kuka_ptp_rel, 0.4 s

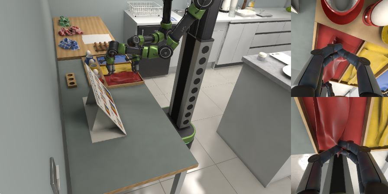R joints -20 -12 108 37 -83 109, 363 -51 866, -1 -1 -100, 1 -100 1, 0, tips 0 -5 141, 12 6 144, -12 6 144. L joints -25 21 72 31 -69 123, 562 -55 881, -1 3 -100, 24 -97 -3, 0, tips 0 3 141, 12 -1 143, -12 -3 144. Torso joints 726. Base. Camera 875 1280 1685, -34 -73 -60, -93 37 8

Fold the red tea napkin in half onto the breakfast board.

R: PTP_REL {A1 -0.32, A2 0.21, A3 4.85, A4 0.04, A5 -3.72, A6 3.24}
L: PTP_REL {A1 0.95, A2 -0.62, A3 4.57, A4 1.24, A5 -3.89, A6 -0.09}
